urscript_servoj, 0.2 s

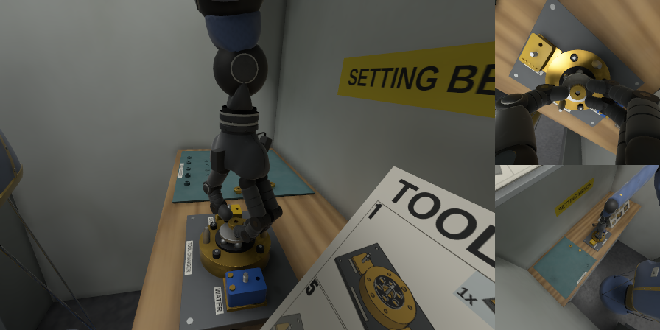R joints 133 56 -135 132 -70 11 -127, 561 -350 75, 0 0 -100, 27 -96 0, 26, tips 0 -25 159, 15 23 160, -15 24 161. Torso joints 618. Camera 394 -649 328, 49 79 -37, 86 -51 5
servoj([2.3155, 0.9816, -2.3484, 2.3069, -1.2224, 0.1959, -2.2108])
rq_move(211)
set_thumb([0.000, -0.025, 0.159])
set_index([0.015, 0.023, 0.160])
set_middle([-0.015, 0.024, 0.161])
set_torso([0.618])

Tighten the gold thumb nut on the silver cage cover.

servoj([2.3164, 0.9814, -2.3484, 2.3049, -1.2219, 0.2005, -2.6323])
rq_move(228)
set_thumb([0.000, -0.019, 0.159])
set_index([0.015, 0.018, 0.160])
set_middle([-0.015, 0.018, 0.161])
